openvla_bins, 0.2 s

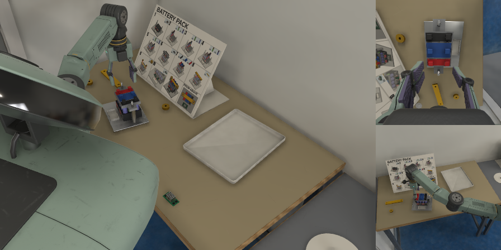R -238 -171 1374, 0 74 67, -91 27 -31, 65. Base. Camera 925, 0 -75 -67

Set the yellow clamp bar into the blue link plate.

128 128 128 128 128 128 138 130 133 127
